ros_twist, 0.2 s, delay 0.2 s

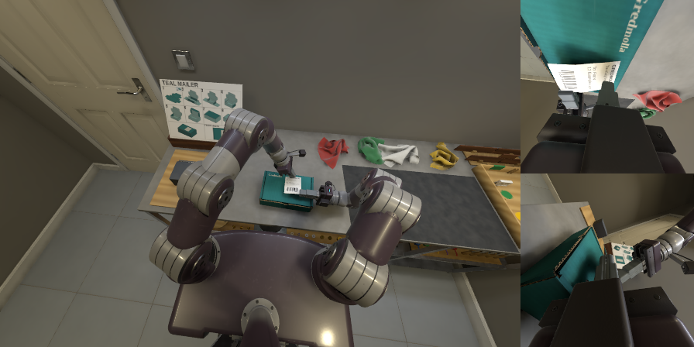R 388 -146 113, 5 100 0, 14 -1 99, 0. L 472 -99 125, 0 -46 -89, 100 -6 3, 0. Base. Head 6 58. Camera 12 4 855, 53 6 -85, 10 -99 0

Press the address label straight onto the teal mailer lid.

right_twist: {linear: {x: 0.000, y: -0.001, z: -0.016}, angular: {x: 0.00, y: 0.00, z: 0.00}}
right_gripper: {position: 0.000}
left_twist: {linear: {x: 0.002, y: -0.002, z: -0.001}, angular: {x: 0.00, y: 0.00, z: 0.00}}
left_gripper: {position: 0.000}
cmd_vel: {linear: {x: 0.000, y: 0.000}, angular: {z: 0.00}}
head: {pan: 0.00, tilt: 0.00}
